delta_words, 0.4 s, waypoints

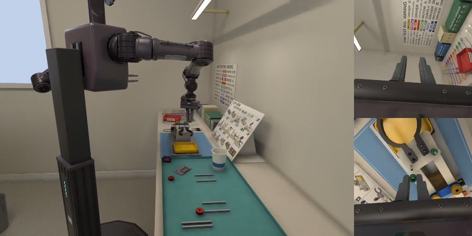R 83 319 1160, 0 100 0, -90 0 43, 13. L -293 91 1432, 89 -1 46, 0 100 0, 24. Base. Camera 1349, 0 26 97, 100 -2 0

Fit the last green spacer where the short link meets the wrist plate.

R left 3 down 17 near 10 tipaway 0 close 4 L near 1 B500500500
